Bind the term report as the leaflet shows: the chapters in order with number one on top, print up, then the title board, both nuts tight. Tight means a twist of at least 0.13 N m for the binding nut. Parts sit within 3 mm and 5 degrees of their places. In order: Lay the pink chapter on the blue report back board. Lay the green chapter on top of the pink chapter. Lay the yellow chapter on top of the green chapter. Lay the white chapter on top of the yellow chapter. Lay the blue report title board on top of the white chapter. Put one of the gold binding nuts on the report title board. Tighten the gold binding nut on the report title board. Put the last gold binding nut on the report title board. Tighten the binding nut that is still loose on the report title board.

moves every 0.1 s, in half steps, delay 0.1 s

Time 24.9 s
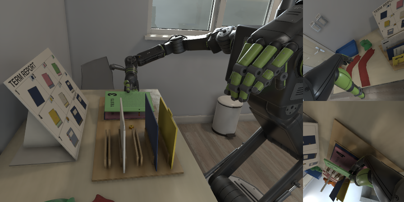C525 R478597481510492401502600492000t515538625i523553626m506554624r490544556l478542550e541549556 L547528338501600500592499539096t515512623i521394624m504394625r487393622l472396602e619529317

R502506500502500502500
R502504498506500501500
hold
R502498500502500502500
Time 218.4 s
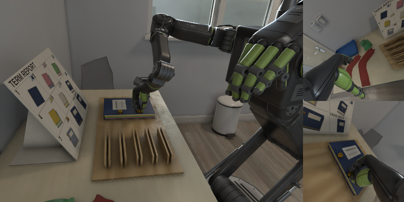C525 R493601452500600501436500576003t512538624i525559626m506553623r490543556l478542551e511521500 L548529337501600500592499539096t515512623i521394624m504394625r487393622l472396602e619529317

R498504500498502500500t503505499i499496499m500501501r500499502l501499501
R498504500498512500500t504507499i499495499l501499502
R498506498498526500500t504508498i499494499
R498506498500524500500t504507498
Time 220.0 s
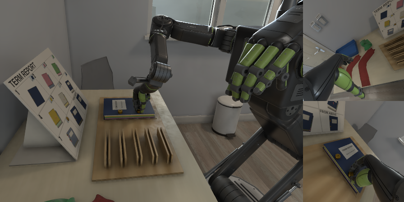C525 R493602451500600500449500586008t514535625i524559626m506557625r490541562l479540556e511522497 L548528337501600500592499539096t515512623i521394624m504394625r487393622l472396602e619529317

R498506502500520500500r500500502
R500506502
Rt501505499
Rt501506499i499496499m501498499l501500500
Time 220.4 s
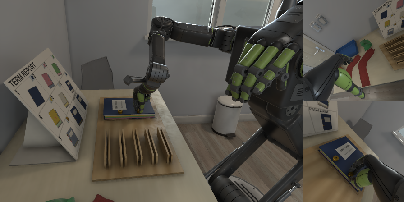C525 R492602451499600501459499591009t514534625i525559626m506557626r490541564l478540558e511523496 L548529337501600500592499539096t515512623i521394624m504394625r487393622l472396602e619529317

R501506504498502498500t501507499r500500499l501500499
R501506504498514498500t501507498r500500498
R500506502500528500500t501506498
R500506502500522500500i499497499
Rt502506499r499500500
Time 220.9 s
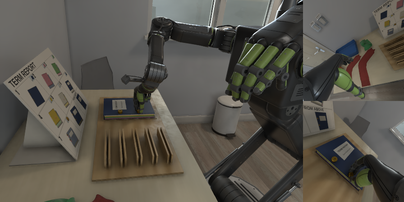C525 R492602451499600500469499595009t513534625i525558626m506557626r491541563l479540557e511524495 L548528337501600500592499539096t515512623i521394624m504394625r487393622l472396602e619529317

Rt502508499i498496499m500497499
Rt502510498m500496498r500500499l500500499
R503506504500502498500t502509498r500501498l500500498
R503506504500514498500t502508498i499497499m500497499
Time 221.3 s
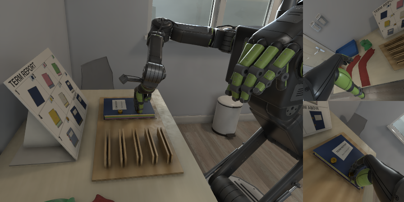C525 R492602451499600500473500596008t514535625i524558626m506557626r490541562l478540556e511524495 L548528337501600500592499539096t515512623i521394624m504394625r487393622l472396602e619529317

R500506502500528500500t501505498
R500506502500522500500r500500501l501500501
Ri499497499m501499499r500499502
Rt502507499i499496499m501498499
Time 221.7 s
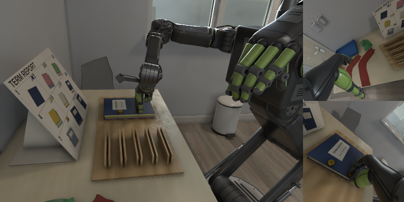C525 R493602451500600501486499599008t513534625i525558626m506556625r490541561l478540556e511525493 L548528337501600500592499539096t515512623i521394624m504394625r487393622l472396602e619529317

Rt503510498i499495499m500497499r500500499
Rt503512497i498494498m500496498r500501497l501501498
Rt502511497r500500497
Rt502507498i498496499m501498499r500501498l501501498
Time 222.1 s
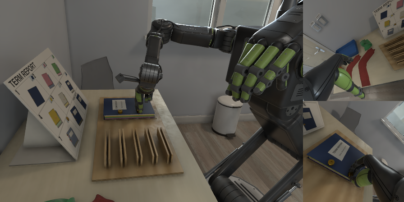C525 R493601451500600501486499599005t513536624i525558626m506555625r490541561l479540555e511526493 L548528337501600500592499539096t515512623i521394624m504394625r487393622l472396602e619529317

R499506504l500500499
Rt503506499m500499500
Rr499500501l500500501
Rt503506499i499496499m500499500l501500501
Rt503505499m501500500r500499502l501499502
Ri499497499r500499502
Rr500499502l501499502
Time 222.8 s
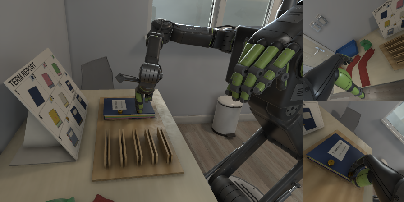C525 R493602451500600501486499599008t513535625i525558626m506556626r490541561l478540556e511525493 L548528337501600500592499539096t515512623i521394624m504394625r487393622l472396602e619529317

Rr500500502
Rt502505499
Rr500500501
Rr500500501l500500501
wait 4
R498506502498518500500r500500501e501496494
R498506502498532500500e502490486
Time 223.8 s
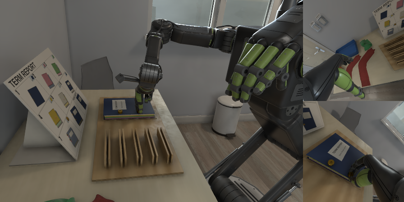C525 R493602451500600501486499599008t513534625i524559626m506556626r490540564l478539558e511526493 L548528337501600500592499539096t515512623i521394624m504394625r487393622l472396602e619529317

R498506502500524500500
R500506502
hold
R501506504498500498500
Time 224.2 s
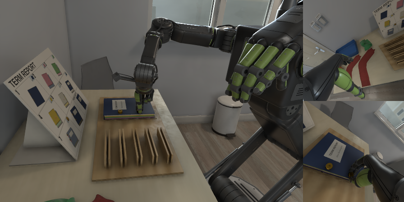C525 R492602451499600501502499600009t512534625i524558626m506557626r490540565l478539558e511524491 L548529337501600500592499539096t515512623i521394624m504394625r487393622l472396602e619529317

hold
hold
R500506502500518500500
R500506502500532500500
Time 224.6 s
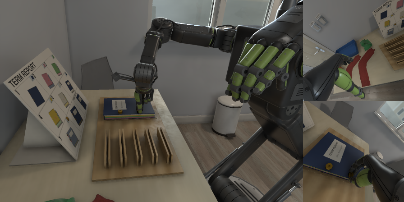C525 R492602451500600500502500600009t512534625i524558626m506557626r490540565l478539558e511524491 L548529337501600500592499539096t515512623i521394624m504394625r487393622l472396602e619529317

R500506502498524500500
hold
hold
hold
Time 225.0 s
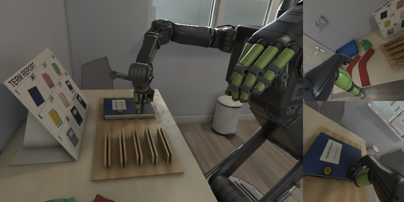C525 R492601451500600500518500598009t513533625i524558626m506557626r490540565l478539558e511525491 L548528337501600500592499539096t515512623i521394624m504394625r487393622l472396602e619529317

R501506504500518500500
R501506504500532500500
R500506502500524498500t502505499
Rm500499500
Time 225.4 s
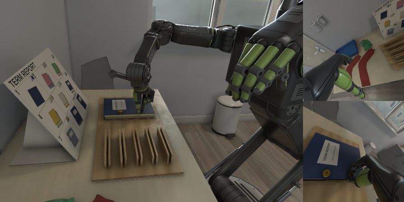C525 R493602451499600501529500596010t513533625i524558626m506557626r490540565l478539558e511526490 L548528337501600500592499539096t515512623i521394624m504394625r487393622l472396602e619529317

hold
hold
hold
R502506502498500500500
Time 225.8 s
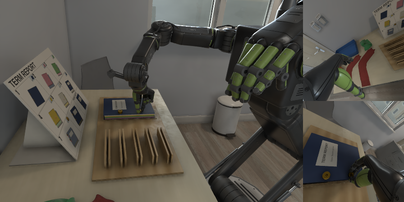C525 R492602451500600501533499594008t513534625i524557626m506557626r490540565l478539558e511527490 L548528337501600500592499539096t515512623i521394624m504394625r487393622l472396602e619529317

hold
hold
hold
R499506504500518500500e501498496
